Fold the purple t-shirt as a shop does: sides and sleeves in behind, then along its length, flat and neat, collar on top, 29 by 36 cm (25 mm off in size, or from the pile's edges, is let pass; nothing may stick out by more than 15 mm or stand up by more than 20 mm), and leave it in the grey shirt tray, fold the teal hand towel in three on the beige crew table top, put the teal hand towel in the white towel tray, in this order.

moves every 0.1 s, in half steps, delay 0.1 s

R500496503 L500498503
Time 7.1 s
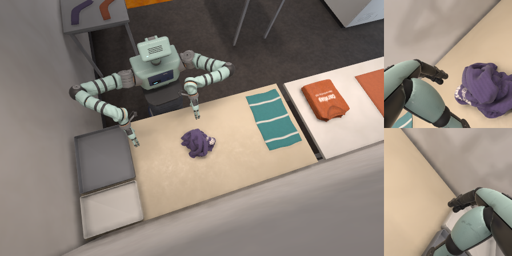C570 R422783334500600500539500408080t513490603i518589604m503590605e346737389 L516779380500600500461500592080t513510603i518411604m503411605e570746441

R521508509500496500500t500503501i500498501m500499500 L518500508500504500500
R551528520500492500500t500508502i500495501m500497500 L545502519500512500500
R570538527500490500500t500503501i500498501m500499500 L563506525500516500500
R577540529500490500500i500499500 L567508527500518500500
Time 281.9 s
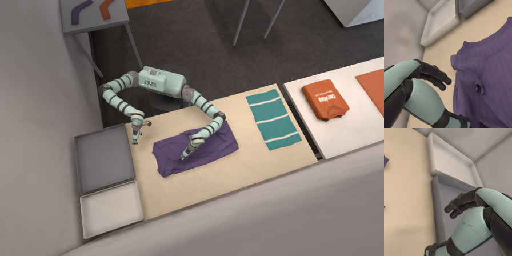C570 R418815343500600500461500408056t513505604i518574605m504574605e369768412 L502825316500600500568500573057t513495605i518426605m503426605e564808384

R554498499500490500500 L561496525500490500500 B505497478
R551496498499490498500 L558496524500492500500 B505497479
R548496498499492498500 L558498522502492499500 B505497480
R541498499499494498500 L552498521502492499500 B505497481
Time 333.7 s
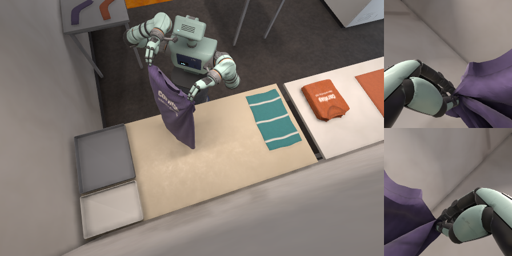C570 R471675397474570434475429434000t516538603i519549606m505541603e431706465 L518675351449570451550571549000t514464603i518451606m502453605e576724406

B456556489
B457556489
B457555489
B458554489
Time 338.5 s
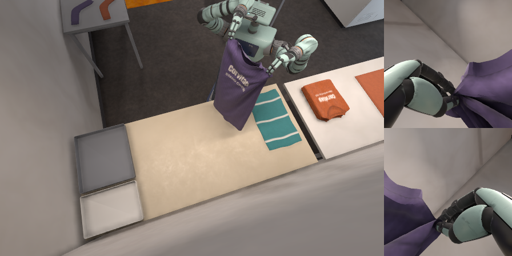C570 R558675434467570437467429438000t516538603i519549606m505541603e529706507 L599675383443570457556571543000t514464603i518451606m502453605e667724431

hold
hold
hold
hold
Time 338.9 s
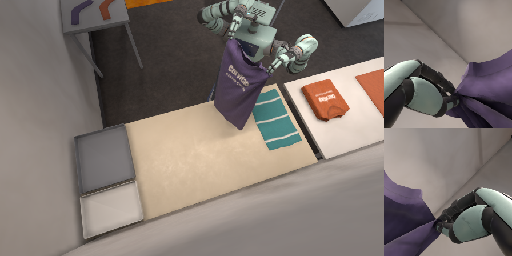C570 R558675434467570437467429438000t516538603i519549606m505541603e529706507 L599675383443570457556571543000t514464603i518451606m502453605e667724431

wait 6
R504502499 L500502497
R506508495500502500500 L499506490
R509510492 L501510486500498500500
R509512492 L501510486
R508512493 L500510487
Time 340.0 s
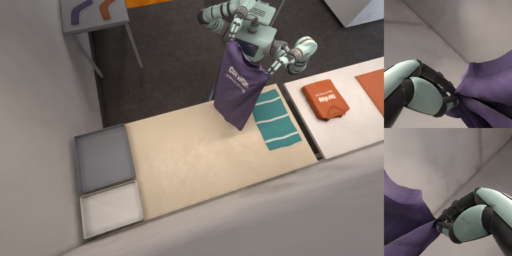C570 R559678431466570438467429438000t516538603i519549606m505541603e530706506 L599678379444570456555571543000t514464603i518451606m502453605e667726430

R506512495500502500500 L498512489
R506514495 L499514490500498500500
R505514493 L499514490
R503516492499502498500 L499514490
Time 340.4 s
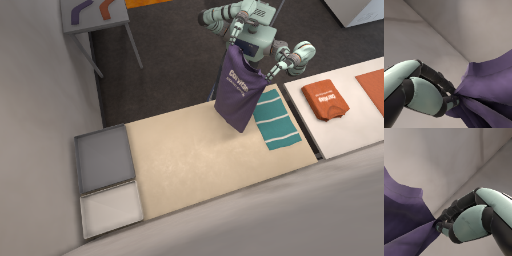C570 R560682429465570438466429438000t516538603i519549606m505541603e530707504 L599682376444570456555571544000t514464603i518451606m502453605e667729429

R503516492 L499516490499498498500
R502516493 L499516490
R502518493502502499500 L501516492
R498520491 L498518491500498500500
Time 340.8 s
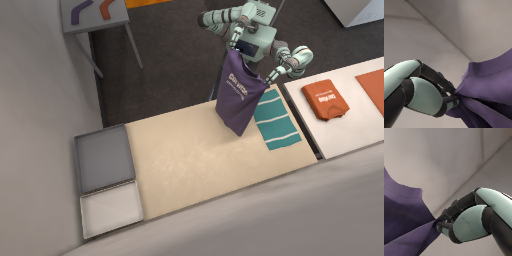C570 R561686427465571439465429439000t516538603i519549606m505541603e530709503 L599686373445571455555571544000t514464603i518451606m502453605e668732428

R494520490500500500500 L492520491
R485522489 L484522490500498500500
R478522487 L478524487500496500500
R473526487 L473524487
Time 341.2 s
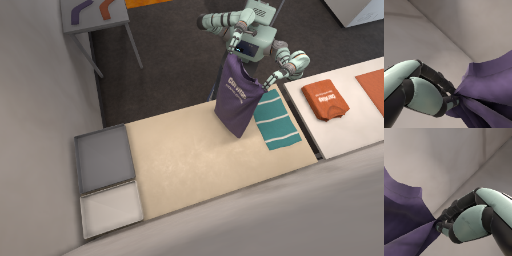C570 R559691423465571439465429439000t516538603i519549606m505541603e527712501 L597691370446571454554571545000t514464603i518451606m502453605e667735426

R469526485 L469526485500498500500
R466526485 L466526485500496500500
R466528485 L464526486
R464530483 L466528485500498500500
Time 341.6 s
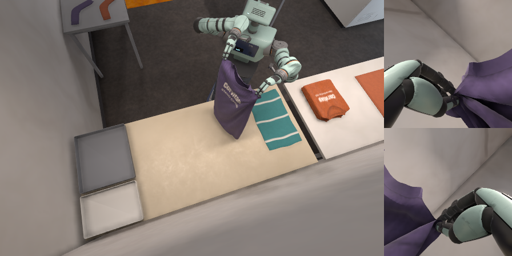C570 R551699418465571439465429439000t516538603i519549606m505541603e522718501 L588698365447571453553571547000t514464603i518451606m502453605e663738426

R464530483 L464530483500496500500
R466528485 L467530483
R469528485 L469530485498496501500
R473530484 L471530485
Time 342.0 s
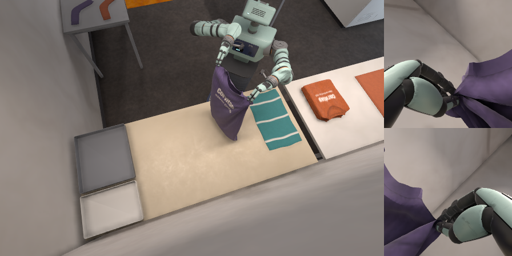C570 R543706414465571439465429439000t516538603i519549606m505541603e517724501 L581706360448571452552571548000t514464603i518451606m502453605e658741426

R473530484 L473528487
R473530484 L474528485500498500500
R474530485 L474530485
R473532487 L475532487499498498500
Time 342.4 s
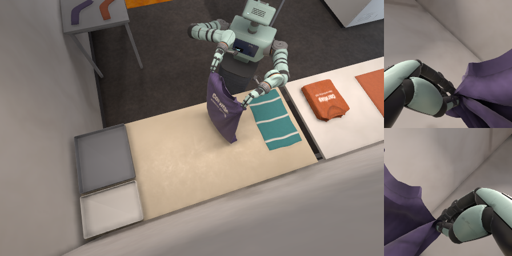C570 R538713410465571439465429439000t516538603i519549606m505541603e513729501 L575712356449571451551571549000t514464603i518451606m502453605e653744426

R474532485 L475534487
R474532485 L474532485500498500500
R474532485 L474532485
R474534485e492518499 L474534485498498501500
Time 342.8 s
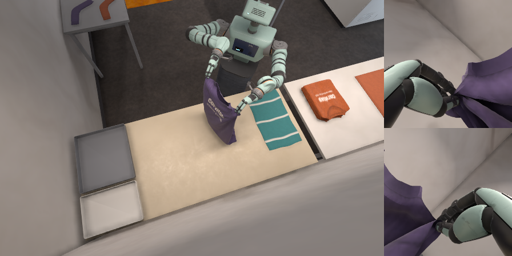C570 R531722405465571439465429439000t516538603i519549606m505541603e510734501 L568722351450571451551570550000t514464603i518451606m502453605e648745427

R477532485 L477532488498496501500
R486518493 L488518495
R497502500
hold
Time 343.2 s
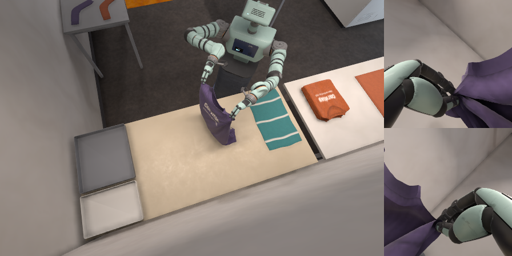C570 R527727403465571439465429439000t516538603i519549606m505541603e509736502 L565727349450571450550571550000t514464603i518451606m502453605e644747428

hold
hold
hold
R500498500
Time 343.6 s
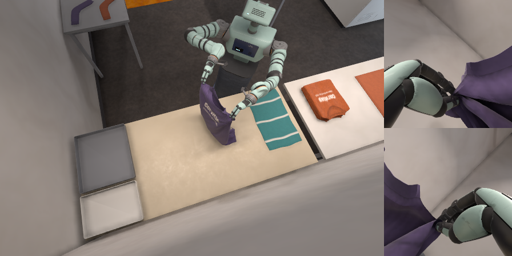C570 R527726403465571439465429439000t516538603i519549606m505541603e509736502 L565726349450571450550571550000t514464603i518451606m502453605e644747428

hold
hold
hold
hold
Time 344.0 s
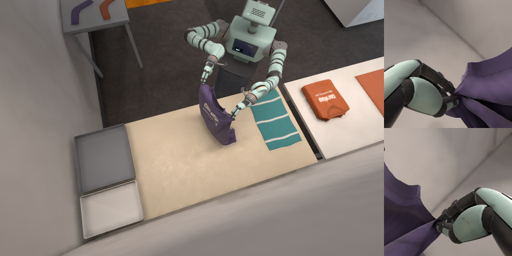C570 R527727402465571439465429439000t516538603i519549606m505541603e509736502 L565726349450571450550571550000t514464603i518451606m502453605e644747428

hold
hold
hold
hold
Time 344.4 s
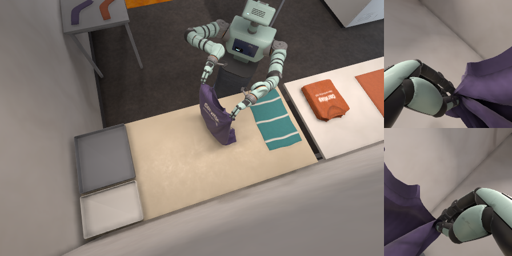C570 R527727402465571439465429439000t516538603i519549606m505541603e509736502 L565726349450571450550571550000t514464603i518451606m502453605e644747428

hold
hold
hold
hold
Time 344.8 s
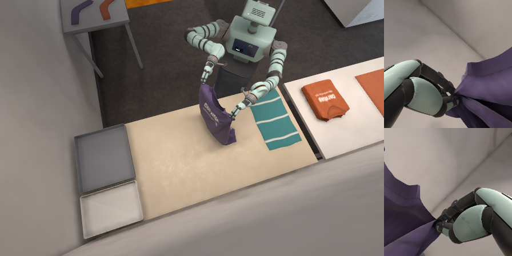C570 R527727402465571439465429439000t516538603i519549606m505541603e509736502 L565726349450571450550571550000t514464603i518451606m502453605e644747428

hold
hold
hold
hold
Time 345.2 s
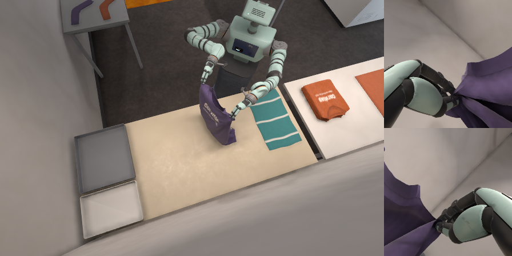C570 R527727402465571439465429439000t516538603i519549606m505541603e509736502 L565726349450571450550571550000t514464603i518451606m502453605e644747428

hold
hold
hold
hold
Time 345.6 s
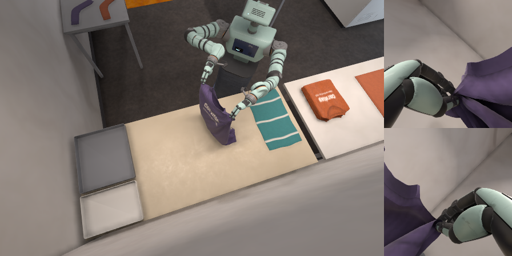C570 R527727402465571439465429439000t516538603i519549606m505541603e509736502 L565726349450571450550571550000t514464603i518451606m502453605e644747428

hold
hold
hold
B501499500
R505498503 L507498508
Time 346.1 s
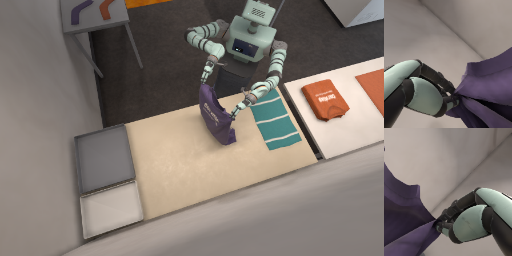C570 R527726402465571439465429439000t516538603i519549606m505541603e509736501 L565726349450571450550571550000t514464603i518451606m502453605e644747428

R507498505 L508498506 B501498500
R510496505 L511498507 B502497500
R511496507 L511496507 B503497500
R511498507 L511496507 B504497500
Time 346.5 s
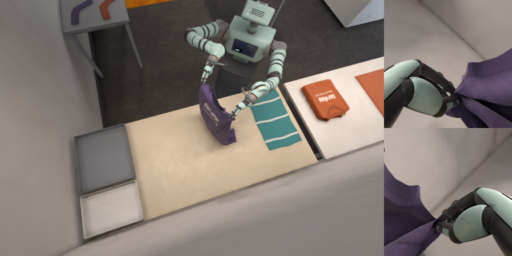C570 R527727403465571439465429439000t516538603i519549606m505541603e508736501 L565726349450571450550571550000t514464603i518451606m502453605e645748427

R512496505 L514496507 B504496500
R515496505 L516498507 B505495500
R515496508 L516498510 B505494500
R515496508 L516496510 B506494500
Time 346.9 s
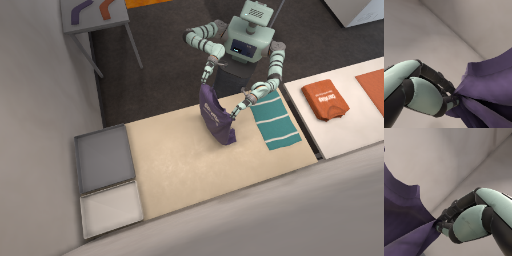C570 R527727402465571439465429439000t516538603i519549606m505541603e506736499 L565726349450571450550571550000t514464603i518451606m502453605e646750424

R518496508 L519496510 B506493500
R521496509 L522496510 B506493500
R522496510 L522496510 B507492500
R525496510 L525498510 B508492500
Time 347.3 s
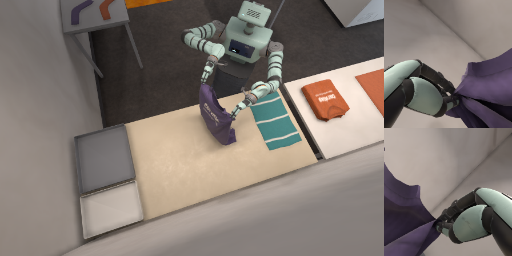C570 R528726403465571439465429439000t516538603i519549606m505541603e503735497 L565726349450570449550571550000t514464603i518451606m502453605e646753421

R523498509 L522498510 B508492500
R523498509 L525498510 B508491500
R525496510 L528496511 B509490500
R527496513 L526496512 B510490500
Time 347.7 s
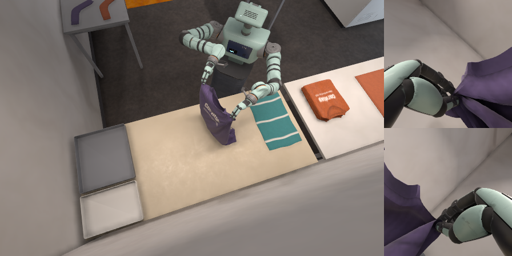C570 R528727402465571439465429439000t516538603i519549606m505541603e499735494 L566726349450571449550571550000t514464603i518451606m502453605e647755418

R528498511 L526496512e526502496 B510490500
R529498509 L529496512 B509489499
R530496511 L532498512 B510489499
R530496514 L530496514 B510489500
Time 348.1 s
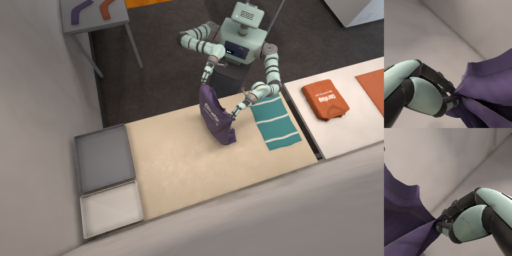C570 R528726402465571439465429439000t516538603i519549606m505541603e496733490 L565726349450570449550571550000t514464603i518451606m502453605e647757415

R529496512 L530496511 B510488500
R530498514 L532496512 B511488500
R530496514 L530496514 B512488500
R532496512 L530498511 B511488500
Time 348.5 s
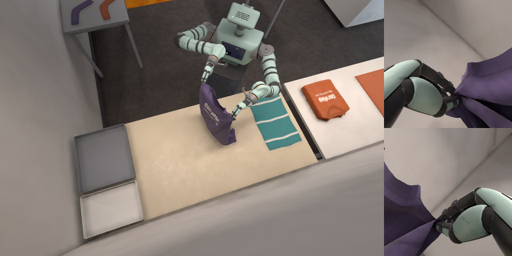C570 R527726402465571439465429439000t516538603i519549606m505541603e492732485 L565726349450570449550571550000t514464603i518451606m502453605e647759413

R532498512 L532498512 B511488500
R533496514e518486493 L534496515 B511488500
R533496514e518486493 L533494514 B512488500
R533496514e518492490 L533496514 B512488500
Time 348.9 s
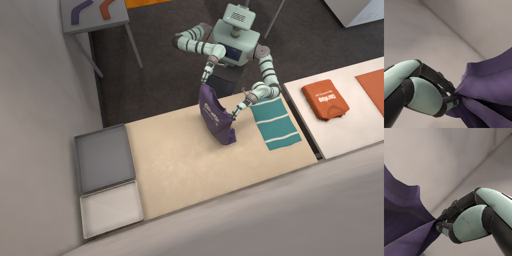C570 R528726402465571439465429439000t516538603i519549606m505541603e489729481 L566726349450570449550571550000t514464603i518451606m502453605e647760411

R532498512e519494489 L532498512 B511487500
R532498512e521496487 L532498512 B511487500
R531496515 L529494515 B512488500
R531496515 L530496514 B512488500
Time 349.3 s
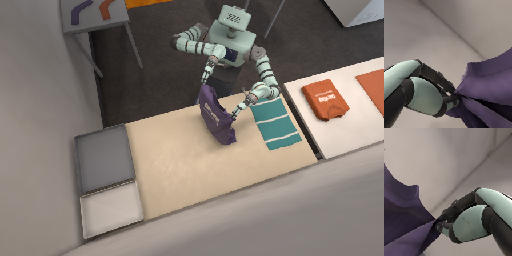C570 R528726402465571439465429439000t516538603i519549606m505541603e486728477 L566726349450570449550571550000t514464603i518451606m502453605e646761410

R532498512 L532496512 B511488500
R530498514 L530496514 B511488500
R531496515 L530494514 B511488500
R527496513 L530496514 B510488500
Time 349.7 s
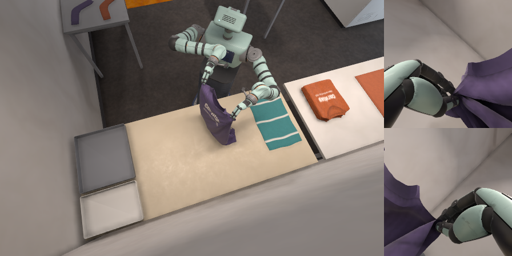C570 R528727402465571439465429439000t516538603i519549606m505541603e484725473 L566726349450570450550571550000t514464603i518451606m502453605e646762410

R527496513 L529498512 B510489500
R527496513 L527494513 B510489500
R529498512 L528496511 B510489499
R526498512 L526496512 B510490500
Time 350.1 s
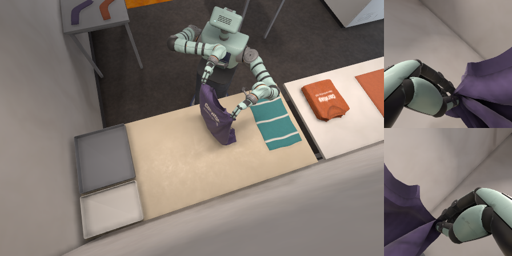C570 R528727402465571439465429439000t516538603i519549606m505541603e482723470 L566726349450570450550571550000t514464603i518451606m502453605e645762410

R523496512 L525496513 B510490500
R526496512 L523496512 B509490500
R523496512 L522496510 B508491500
R522496513 L523496512 B508491500
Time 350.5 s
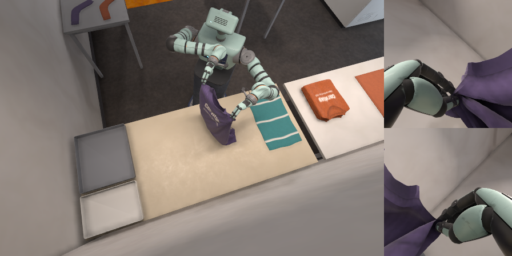C570 R528727402465571439465429439000t516538603i519549606m505541603e481720468 L566726349450571450550571550000t514464603i518451606m502453605e645762410

R522496513 L523496512 B508491500
R519498510 L519496510 B507492500
R518498508 L516496510 B507493500
R519496510 L518496508 B507493500
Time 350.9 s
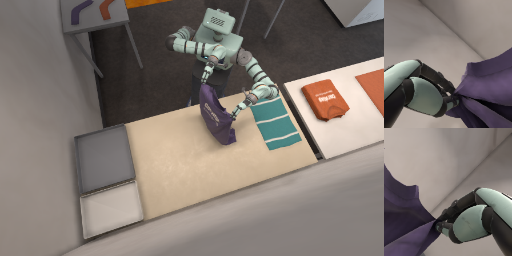C570 R528727402465571439465429439000t516538603i519549606m505541603e480718466 L566726349450571450550571550000t514464603i518451606m502453605e644762411

R516496510 L516496507 B506494500
R513496510 L513496510 B505494500
R513496510 L513496510 B505494500
R511498509 L511496509 B504495500
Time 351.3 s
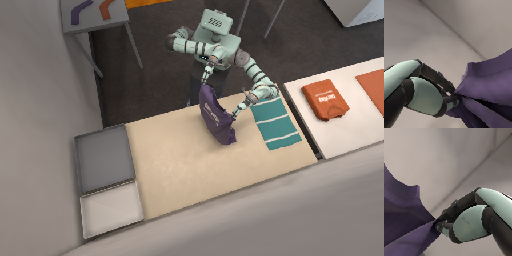C570 R528726402465571439465429439000t516538603i519549606m505541603e480716465 L566726349450570450550571550000t514464603i518451606m502453605e644762412

R508498506 L508496506 B504496500
R508496506 L508496506 B503497500
R507496505 L507496505 B503497500
R507496508 L505496506
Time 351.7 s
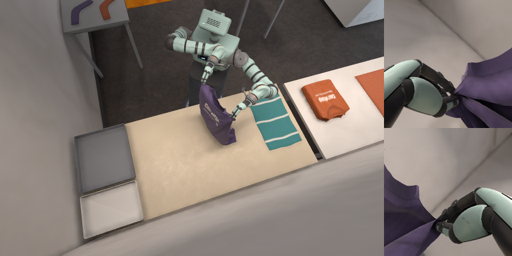C570 R528727402465571439465429439000t516538603i519549606m505541603e480715465 L566726349450571450550571550000t514464603i518451606m502453605e643762412

L502496506 B501499500
R502498506 B501499500
hold
hold
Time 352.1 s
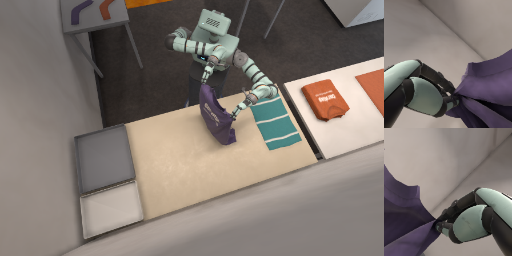C570 R528727402465571439465429439000t516538603i519549606m505541603e480715465 L566726349450571450550571550000t514464603i518451606m502453605e643762412

hold
hold
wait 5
R485512495 L485512495
R470528486502500499500 L470528486502498499500
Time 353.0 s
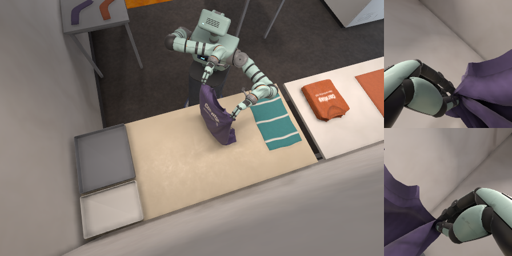C570 R528727402465571439465429439000t516538603i519549606m505541603e478716464 L565727348450571450550571550000t514464603i518451606m502453605e642763411

R463534482503500497500 L462534480503498497500
R463534482503500497500 L462532480502500496500
R466534485 L464532483500500497500
R466532485502500499500 L469532485502498499500
